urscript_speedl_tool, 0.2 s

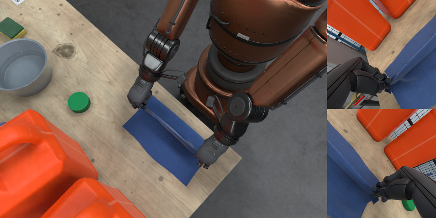R -76 695 305, -2 100 -2, -68 -2 -74, 0, tips 12 35 106, 18 42 105, 4 41 107, -11 38 102. L 98 694 144, -3 100 -2, 67 3 74, 0, tips 11 -35 105, 18 -40 105, 3 -41 106, -11 -39 103. Camera 1660, -2 92 39, 100 2 0

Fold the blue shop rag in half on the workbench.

speedl(in_tool([-0.001, 0.159, 0.128, -0.02, 0.03, -0.04]), a=5) # right
rq_move(255) # right
set_thumb([0.000, 0.000, 0.000]) # right
set_index([0.000, 0.000, 0.000]) # right
set_middle([0.000, 0.000, 0.000]) # right
set_ring([0.000, 0.000, 0.000]) # right
speedl(in_tool([-0.003, -0.154, 0.125, 0.02, -0.03, -0.04]), a=5) # left
rq_move(255) # left
set_thumb([0.000, 0.000, 0.000]) # left
set_index([0.000, 0.000, 0.000]) # left
set_middle([0.000, 0.000, 0.000]) # left
set_ring([0.000, 0.000, 0.000]) # left
